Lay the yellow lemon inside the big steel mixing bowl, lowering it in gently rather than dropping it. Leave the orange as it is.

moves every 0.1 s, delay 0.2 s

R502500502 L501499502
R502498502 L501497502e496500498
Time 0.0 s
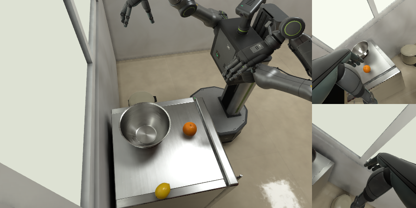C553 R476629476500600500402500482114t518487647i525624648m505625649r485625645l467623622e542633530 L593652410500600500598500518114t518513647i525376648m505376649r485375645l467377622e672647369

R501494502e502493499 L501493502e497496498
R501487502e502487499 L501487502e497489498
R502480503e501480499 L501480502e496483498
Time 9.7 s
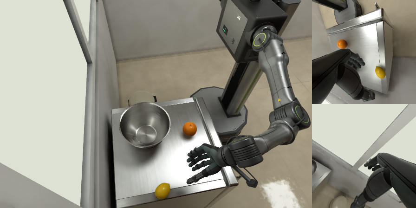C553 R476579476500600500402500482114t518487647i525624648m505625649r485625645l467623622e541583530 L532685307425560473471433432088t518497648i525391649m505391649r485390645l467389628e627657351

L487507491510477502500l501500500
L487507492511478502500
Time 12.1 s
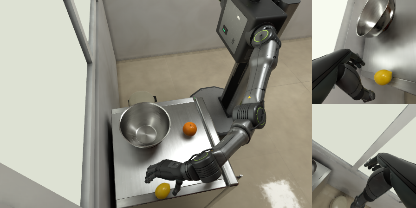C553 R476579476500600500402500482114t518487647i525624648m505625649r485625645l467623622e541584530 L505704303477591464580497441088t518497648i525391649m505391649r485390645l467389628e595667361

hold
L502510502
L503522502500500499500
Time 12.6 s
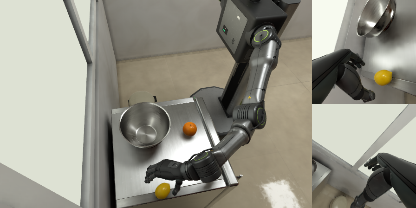C553 R476579476500600500402500482114t518487647i525624648m505625649r485625645l467623622e541583530 L505705303477590464581497441088t518497648i525391649m505391649r485390645l467389628e596667361

L502541503
L502538502
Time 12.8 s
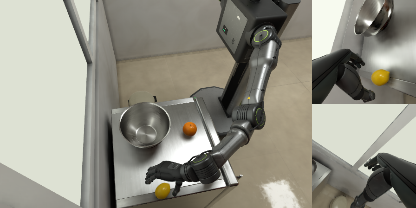C553 R476579476500600500402500482114t518487647i525624648m505625649r485625645l467623622e541583530 L505710303478591464581497441088t518497648i525391649m505391649r485390645l467389628e595669361

L502532502
L502527502
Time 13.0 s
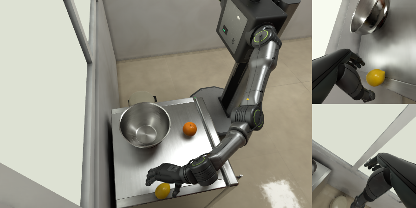C553 R476579476500600500402500482114t518487647i525624648m505625649r485625645l467623622e541583530 L505717303478591465581497441088t518497648i525391649m505391649r485390645l467389628e595672362

L502520502
L502515503
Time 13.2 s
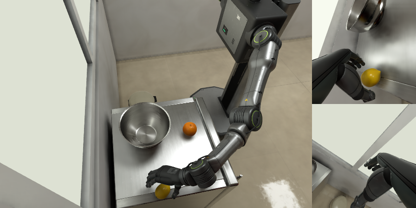C553 R476579476500600500402500482114t518487647i525624648m505625649r485625645l467623622e541583530 L505723303478591465581497441088t518497648i525391649m505391649r485390645l467389628e595675363

hold
hold
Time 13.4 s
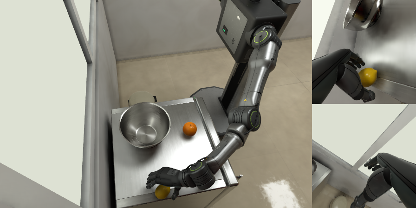C553 R476579476500600500402500482114t518487647i525624648m505625649r485625645l467623622e541583530 L506727303478591465581497441088t518497648i525391649m505391649r485390645l467389628e594676364

hold
hold
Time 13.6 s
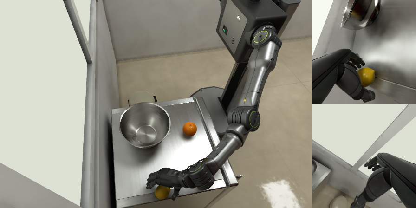C553 R476579476500600500402500482114t518487647i525624648m505625649r485625645l467623622e541583530 L505729303478591464581496441088t518497648i525391649m505391649r485390645l467389628e594677364

hold
hold
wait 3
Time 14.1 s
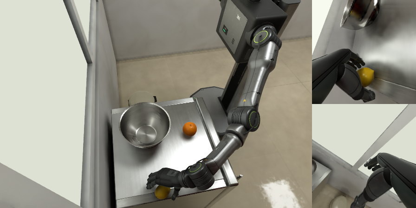C553 R476579476500600500402500482114t518487647i525624648m505625649r485625645l467623622e541583530 L506729303478591464581496441088t518497648i525391649m505391649r485390645l467389628e594677364

Lt500499499i500505500m500504500r500503500l500508502
Lt500495499i500508500m500507500r500507500l500512502
Lt500492500i500510500m500510500r500510500l500513501
Lt500490500i500510500m500510500r500511500l500511500
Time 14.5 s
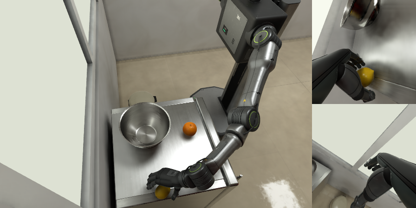C553 R476579476500600500402500482114t518487647i525624648m505625649r485625645l467623622e541583530 L506729303478591464581496441087t518497648i525392649m505392649r485391645l468391629e594677364

Lt500489500i500511500m500511500r500511500l500510500
Lt500489500i500511500m500511500r500510500l500509500
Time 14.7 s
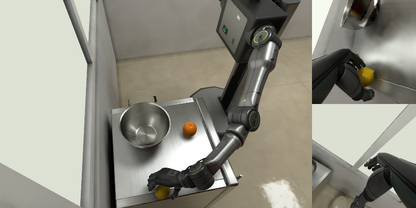C553 R476579476500600500402500482114t518487647i525624648m505625649r485625645l467623622e541583530 L506729303478591464581496441076t518492648i525399649m505398649r485397645l468402630e594677364

Lt500490500i500511500m500511500r500510500l500504500
Lt500490500i500504500m500505500r500505500l500503500
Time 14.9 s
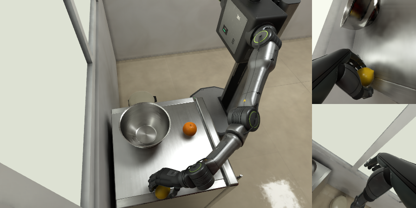C553 R476579476500600500402500482114t518487647i525624648m505625649r485625645l467623622e541583530 L506729303478591464581496441059t518484648i525408649m505407649r485406645l467410630e594677364

Lt500498500i500501500m500501500r500505500l500501500
Lt500488498i500504499m500502499
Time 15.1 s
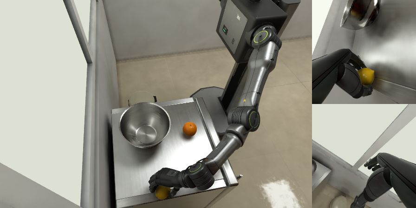C553 R476579476500600500402500482114t518487647i525624648m505625649r485625645l467623622e541583530 L505729303478591464581496441050t518481648i525413649m505412650r485412645l467413630e594677364

Lt501480496i500510498m500505498
Lt501477495i500511498m500507498r500503499
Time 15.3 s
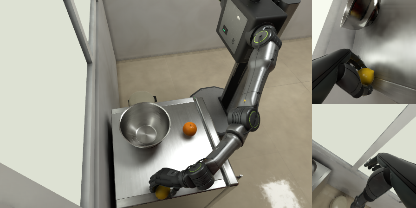C553 R476579476500600500402500482114t518487647i525624648m505625649r485625645l467623622e541583530 L506729303478591464581496441050t518480648i525412649m505411650r485414645l467414630e594677364

Lt501476495i499514497m500510498r500504499l500501500
Lt500477495i499515497l500504500
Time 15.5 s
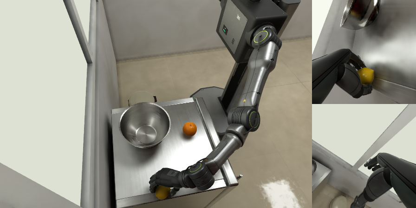C553 R476579476500600500402500482114t518487647i525624648m505625649r485625645l467623622e541583530 L506729303478591464581496441048t519478648i525413649m505411649r485414645l467414630e594677364

L502491503
L502481503l500502500
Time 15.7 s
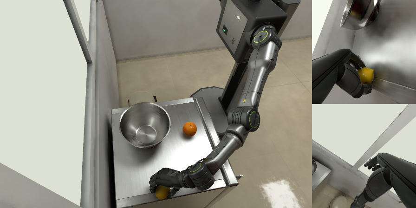C553 R476579476500600500402500482114t518487647i525624648m505625649r485625645l467623622e541583530 L506729303478591464581496441045t519477648i525414649m504412649r485415645l467414630e594677364

L501465505i500513498
L501450508501500500500
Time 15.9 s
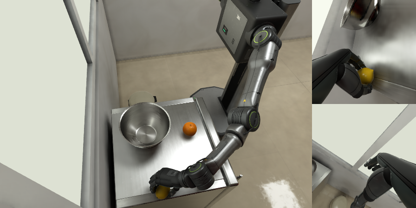C553 R476579476500600500402500482114t518487647i525624648m505625649r485625645l467623622e541583530 L505728303478591465581496441045t519477648i525415649m504413649r485416644l467417630e594677364

L500438514502500501500
L498431520503501502500
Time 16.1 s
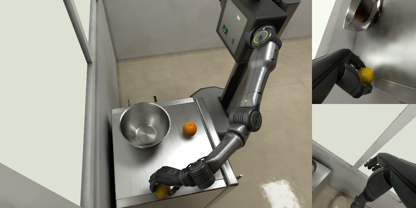C553 R476579476500600500402500482114t518487647i525624648m505625649r485625645l467623622e541583530 L505725303478591464581496441045t519477648i525415649m504413649r485416644l467417630e595676363

L495432528505501502500
L491435536505502502500
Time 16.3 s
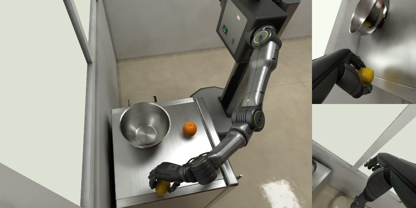C553 R476579476500600500402500482114t518487647i525624648m505625649r485625645l467623622e541583530 L505713305478591465581497441045t519477648i525415649m504413649r485416644l467417630e597673362

L487441545506503502500
L484448552506504502500
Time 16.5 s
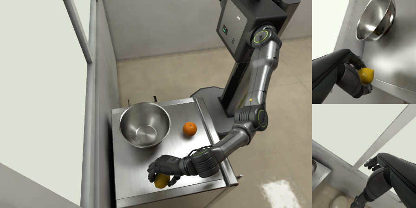C553 R476579476500600500402500482114t518487647i525624648m505625649r485625645l467623622e541583530 L504703310476592468580500440045t519477648i525415649m504413649r485416644l467417630e599670360

L482456559507504501500
L480465564507505501500
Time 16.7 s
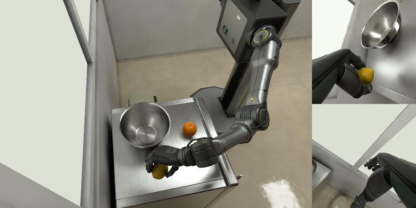C553 R476579476500600500402500482114t518487647i525624648m505625649r485625645l467623622e541583530 L502694317475592471579502439045t519477648i525415649m504413649r485416644l467417630e599668360

L478472568507506501500t499477495i499512497
L479479570507507500500
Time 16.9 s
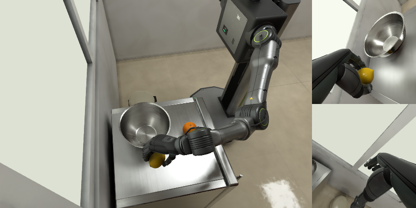C553 R476579476500600500402500482114t518487647i525624648m505625649r485625645l467623622e541583530 L498687326474593475578505437045t519477648i525415649m504413649r485416644l467417630e598667360

L479486571507507499500
L479493571507508498500
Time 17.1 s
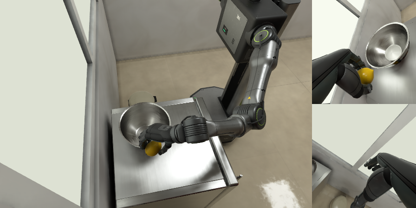C553 R476579476500600500402500482114t518487647i525624648m505625649r485625645l467623622e541583530 L495683337473594479576507435045t519477648i525416649m504413649r485416644l467417630e596668361

L479501570506508498500
L480509567506508498500
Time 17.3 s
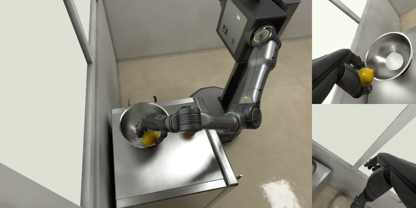C553 R476579476500600500402500482114t518487647i525624648m505625649r485625645l467623622e541583530 L491681348473595483573509433045t519477648i525416649m504413649r485416644l467417630e592670363

L484515560505508498500
L488518550505507498500
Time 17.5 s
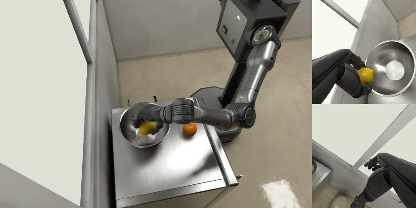C553 R476579476500600500402500482114t518487647i525624648m505625649r485625645l467623622e542583530 L488681356473595486571510430045t519477648i525416649m504413649r485416644l467417630e588672366

L492516537
L497511522502503499500
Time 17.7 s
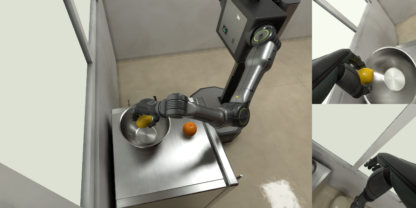C553 R476579476500600500402500482114t518487647i525624648m505625649r485625645l467623622e542583530 L485685369474596491567511427045t519477648i525416649m504413649r485416644l467417630e584676369

hold
L501500505
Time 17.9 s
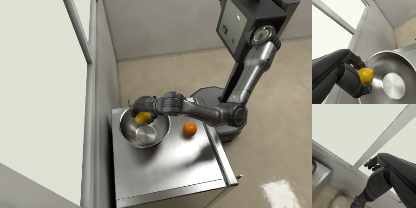C553 R476579476500600500402500482114t518487647i525624648m505625649r485625645l467623622e542583530 L483688374475596493566512426045t519477648i525416649m504413649r485416644l467417630e582679371

hold
hold
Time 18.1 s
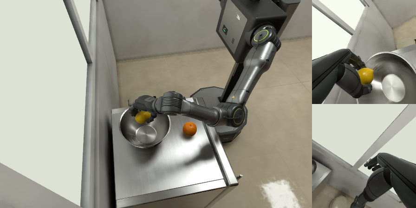C553 R476579476500600500402500482114t518487647i525624648m505625649r485625645l467623622e542583530 L483689376475597494565512425045t519477648i525416649m504413649r485416644l467417630e582680372

hold
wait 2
L501499500
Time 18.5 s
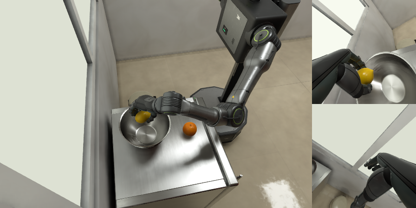C553 R476579476500600500402500482114t518487647i525624648m505625649r485625645l467623622e542583530 L483689376475597494565512425045t519477648i525416649m504413649r485416644l467417630e581680372

hold
Lt498477495
L501498501
hold
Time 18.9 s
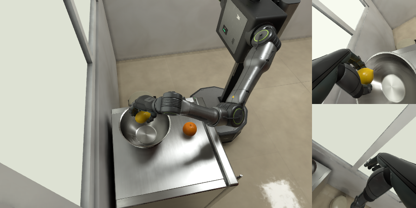C553 R476579476500600500402500482114t518487647i525624648m505625649r485625645l467623622e542583530 L483689376475597494565512425045t519477648i525416649m504413649r485416644l467417630e581680372

hold
L502511502500501499500
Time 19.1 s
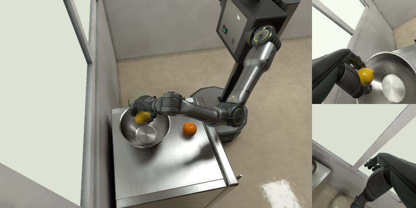C553 R476579476500600500402500482114t518487647i525624648m505625649r485625645l467623622e542583530 L483689376475597494565512425045t518477648i525416649m504413649r485416645l467417630e581680372

L502526503501502499500
L502541504501502499500
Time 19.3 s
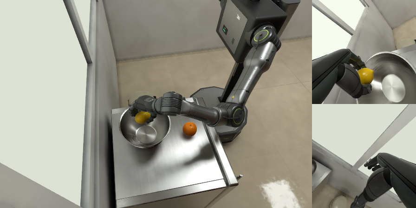C553 R476579476500600500402500482114t518487647i525624648m505625649r485625645l467623622e542583530 L483689376475597494565512425045t517477648i525416649m504413649r485416645l467417630e581680372

L502549504501503499500
L502551504501503499500
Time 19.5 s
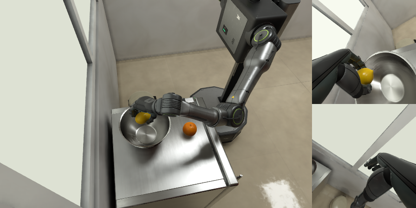C553 R476579476500600500402500482114t518487647i525624648m505625649r485625645l467623622e542583530 L483691376475597494565512425045t517477648i525416649m504413649r485415645l467417630e582682373

L502548504501503498500
L502545503501503498500
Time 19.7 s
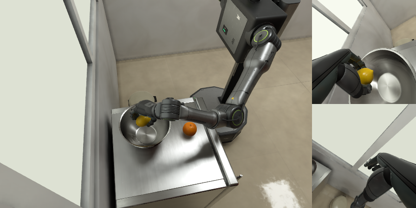C553 R476579476500600500402500482114t518487647i525624648m505625649r485625645l467623622e542583530 L483700376476597496563512424045t517477648i525416649m504413649r485415645l467417630e583686374

L501541503t501477495m501509498
L501537501500502499500
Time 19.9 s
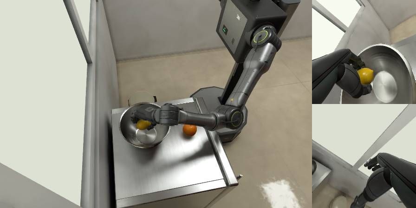C553 R476579476500600500402500482114t518487647i525624648m505625649r485625645l467623622e542583530 L484708377477597497562512423045t517477648i525416649m504413649r485415645l467417630e584690375

L501532501
L501525500
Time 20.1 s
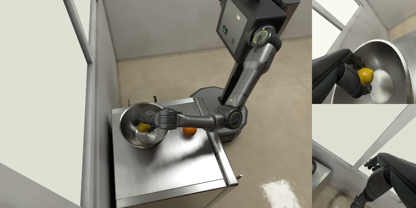C553 R476579476500600500402500482114t518487647i525624648m505625649r485625645l467623622e542583530 L484715377478597498561512422045t517477648i525416649m504413649r485416645l467417630e584693377

L501520501499501500500
L501515501
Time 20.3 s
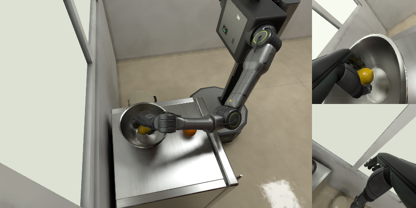C553 R476579476500600500402500482114t518487647i525624648m505625649r485625645l467623622e542583530 L483721377478598498560512421045t518477648i525416649m505413649r485416645l467417630e584695378

L501510501
L501505501
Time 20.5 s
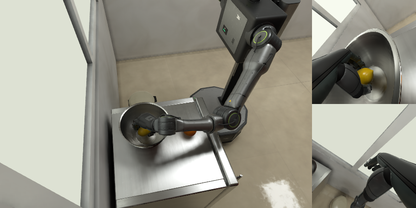C553 R476579476500600500402500482114t518487647i525624648m505625649r485625645l467623622e542583530 L484725377478598498560512421045t518477648i525416649m505413649r485416645l467417630e584697379

hold
hold
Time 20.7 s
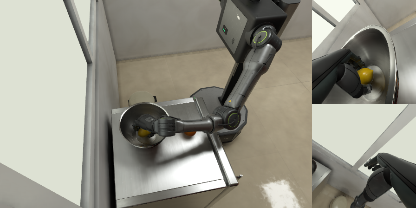C553 R476579476500600500402500482114t518487647i525624648m505625649r485625645l467623622e542583530 L483727377478598498560511421045t518477648i525416649m505413649r485416645l467417630e584698380

L501500501t500482497i499509498m500506498
Lt500494499i500503499m500502499r500501500
Lt500501500i500499500m500499500r500499500
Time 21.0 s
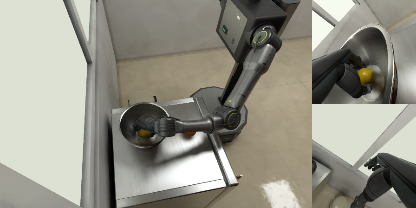C553 R476579476500600500402500482114t518487647i525624648m505625649r485625645l467623622e542583530 L483728377478598498560511421045t518477648i525416649m505413649r485416645l467417630e584698380

L502497501l500499500
L502489502i500499500m500499500r500499500l500498500
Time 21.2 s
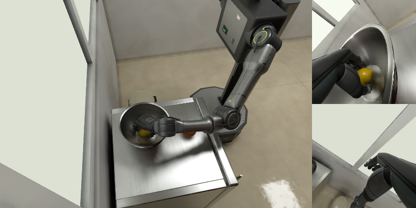C553 R476579476500600500402500482114t518487647i525624648m505625649r485625645l467623622e542583530 L483728377478598498560511421045t518477648i525416649m505413649r485416645l467417630e584698380

L502478502t500501500i500499500m500499500r500499500l500498500
L502462502501499501500t500502500i500497500m500497500r500497500l500496500
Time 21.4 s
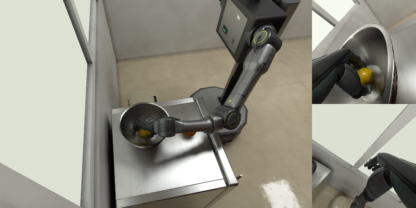C553 R476579476500600500402500482114t518487647i525624648m505625649r485625645l467623622e542583530 L483728377478598498560511421048t518479648i525415649m505412649r485415645l467417630e584698380

L502448501501498502500t500506500i500492500m500494500r500491500l500491500
L502438501501497502500t500508500i500489500m500491500r500489500l501489500
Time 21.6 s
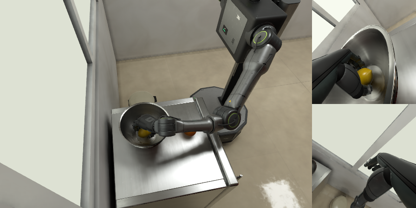C553 R476579476500600500402500482114t518487647i525624648m505625649r485625645l467623622e542583530 L484726377478598498560511421050t518480648i525414649m505411649r485414645l467416630e585698379

L503432500501497502500t500509500i500488500m500490500r500488500l500485500
L502429502501497502500t500509500i500489500m500490500r500489500l500485499
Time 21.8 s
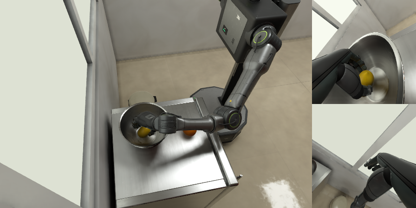C553 R476579476500600500402500482114t518487647i525624648m505625649r485625645l467623622e542583530 L484719377478597498560512421055t518482648i525410649m505408649r485410645l467412630e584695377

L502429503501498502500t500510500i500490500m500490500r500489500l500487498
L502436504501498502500t500511500i500490500m500490500r500489500l500490497
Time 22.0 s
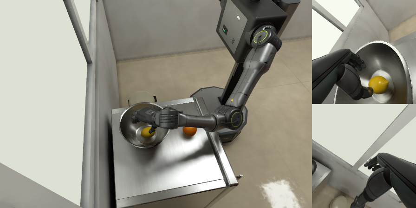C553 R476579476500600500402500482114t518487647i525624648m505625649r485625645l467623622e542583530 L484708377476597498562513422068t518488648i525402649m505401649r485402645l468402630e584690375

L502447504500499502500t500511500i500489500m500490500r500489500l500492497
L502465503t500511500i500491500m500490500r500489500l500492496
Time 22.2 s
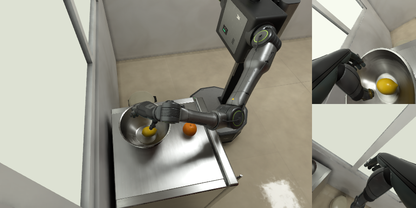C553 R476579476500600500402500482114t518487647i525624648m505625649r485625645l467623622e542583530 L484697377475597498563514423081t518494648i525395649m505395650r485395645l467392629e583685373

Lt500510500i500490500m500490500r501490500l500492496
L501492501t500508499i500494500m500490500r501492500l499492496
